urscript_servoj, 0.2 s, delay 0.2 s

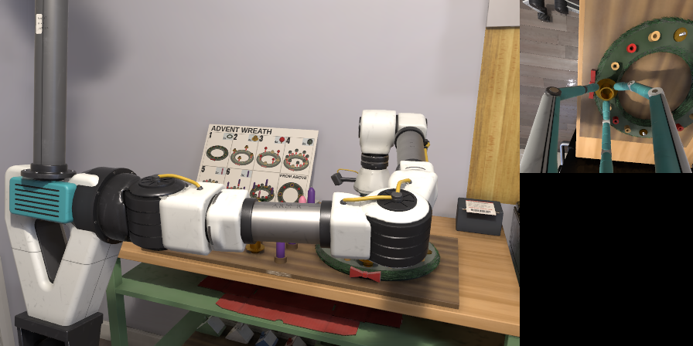R joints 103 86 -77 94 -89 106 -150, 464 -504 922, 0 0 -100, 93 -37 0, 35, tips 0 -24 199, 21 12 200, -20 12 200. Torso joints 224. Base. Camera -540 -656 1371, 89 38 -25, 39 -92 -1
servoj([1.7917, 1.4952, -1.3522, 1.6458, -1.5530, 1.8460, -2.6133])
rq_move(205)
set_thumb([0.000, -0.024, 0.199])
set_index([0.021, 0.012, 0.200])
set_middle([-0.020, 0.012, 0.200])
set_torso([0.224])
set_base([0.000, 0.000, 0.0000])

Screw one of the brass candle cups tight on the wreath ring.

servoj([1.7887, 1.4931, -1.3513, 1.6444, -1.5508, 1.8445, -2.5520])
rq_move(214)
set_thumb([0.000, -0.021, 0.200])
set_index([0.017, 0.010, 0.200])
set_middle([-0.016, 0.009, 0.200])
